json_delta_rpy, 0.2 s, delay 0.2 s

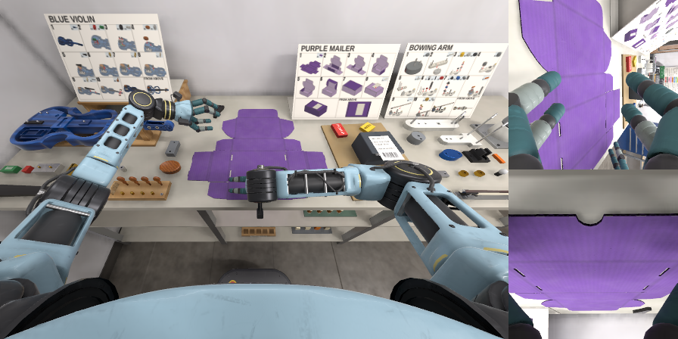R 419 -15 27, 50 0 -87, -1 100 0, 112, tips 19 -94 113, 19 94 113, -19 94 113, -19 -95 113. L 653 162 127, 36 -81 -47, -3 -51 86, 61, tips 19 39 131, 19 -38 131, -19 -38 131, -19 38 131. Base. Head 0 55. Camera 126 1 541, 57 0 -82, 0 -100 0

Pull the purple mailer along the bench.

{"right": {"position": {"x": 0.5, "y": -0.2, "z": -6.7}}, "left": {"grip": 0.55}}
